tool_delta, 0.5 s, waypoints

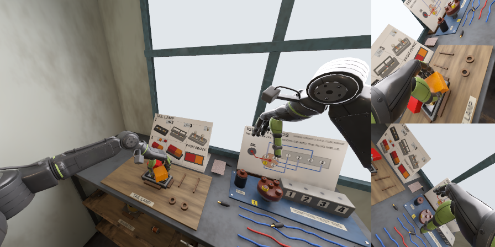R 257 218 342, 0 100 0, -1 0 100, 96, tips 15 -12 123, 21 106 124, 4 106 125, -13 107 122, -28 104 102. L -119 442 439, 0 100 0, -88 0 -48, 50, tips 15 -14 124, 21 -79 125, 4 -80 125, -12 -80 122, -28 -75 109. Base. Camera 562, 0 41 91, 100 0 0

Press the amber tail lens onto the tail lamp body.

R500500500500500500500 L485487500500500457485t500471493i499517497m500509498r500504500l500500500 B500500500
